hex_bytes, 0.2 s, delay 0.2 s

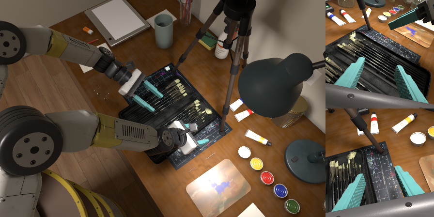R 113 843 324, 57 74 36, 53 0 -84, 60. L -56 831 461, 74 54 -40, -48 0 -88, 60. Camera 956, -3 89 46, 100 3 0

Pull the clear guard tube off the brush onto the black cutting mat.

done
